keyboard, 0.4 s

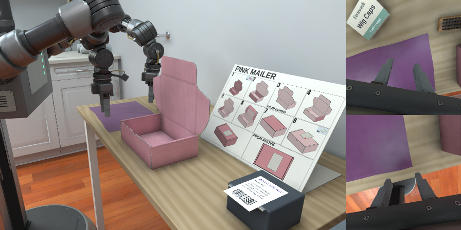R -264 344 1007, 0 100 0, 44 0 -90, 50. L -95 333 1155, -6 100 -2, -4 -2 -100, 44. Base. Camera 425, 0 34 94, 100 0 0

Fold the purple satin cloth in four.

R> d4 f17 w4 z9 L> d10 f21 s11 q15 j2
